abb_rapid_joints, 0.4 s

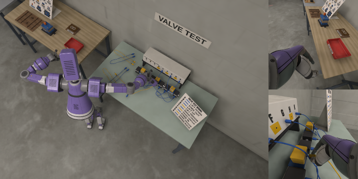R joints 53 87 -65 65 59 -57 134, 314 -763 112, 39 -16 -91, -62 -77 -13, 0, tips 11 38 123, 16 60 125, 7 45 63, -10 43 55. L joints 46 85 -30 132 64 -76 127, 419 300 244, 30 -54 -78, -38 -82 42, 13, tips 15 -27 124, 15 -67 125, 7 -43 74, -10 -40 66. Torso joints 496. Base. Camera -731 -590 2198, 41 2 -91, 11 -99 2
T_ROB_R: MoveAbsJ [53.0,87.3,-64.9,64.7,59.0,-57.1,134.3], vmax, fine, tool0;
T_ROB_R: g_MoveTo 0.0;
T_ROB_R: Set_thumb [10.7,38.0,122.8];
T_ROB_R: Set_index [15.6,60.0,124.9];
T_ROB_R: Set_middle [6.9,44.5,62.9];
T_ROB_R: Set_ring [-9.9,43.2,55.3];
T_ROB_L: MoveAbsJ [46.2,84.5,-29.7,131.5,63.9,-75.5,127.1], vmax, fine, tool0;
T_ROB_L: g_MoveTo 13.5;
T_ROB_L: Set_thumb [15.2,-26.7,124.1];
T_ROB_L: Set_index [14.8,-67.0,125.3];
T_ROB_L: Set_middle [6.5,-43.2,74.0];
T_ROB_L: Set_ring [-9.8,-40.1,66.1];
Set_torso [495.8];
Set_base [0.0,0.0,0.0];

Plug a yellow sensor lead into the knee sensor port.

T_ROB_R: MoveAbsJ [50.2,90.4,-66.5,67.0,60.8,-47.7,130.4], vmax, fine, tool0;
T_ROB_R: Set_thumb [18.0,63.5,111.6];
T_ROB_R: Set_index [20.8,33.2,112.4];
T_ROB_R: Set_middle [6.9,44.6,62.9];
T_ROB_R: Set_ring [-9.9,43.3,55.2];
T_ROB_L: MoveAbsJ [46.3,84.2,-29.7,131.3,63.8,-75.8,127.0], vmax, fine, tool0;
T_ROB_L: Set_thumb [15.3,-27.0,124.2];
T_ROB_L: Set_index [15.1,-67.3,125.2];
T_ROB_L: Set_middle [6.4,-43.8,73.8];
T_ROB_L: Set_ring [-9.8,-40.1,66.2];
Set_base [0.0,0.2,0.0];
